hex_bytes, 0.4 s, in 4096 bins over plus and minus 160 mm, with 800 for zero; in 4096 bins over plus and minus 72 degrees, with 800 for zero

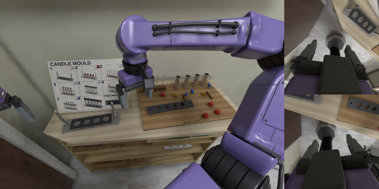R -20 304 297, 0 100 0, 84 0 55, 94. L -408 320 202, 0 100 0, 84 0 55, 94. Base. Head -33 43. Camera 1426, 0 69 73, 100 0 0

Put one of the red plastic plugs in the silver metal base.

81F83B82180080080E000800800800800800800000800800800800800
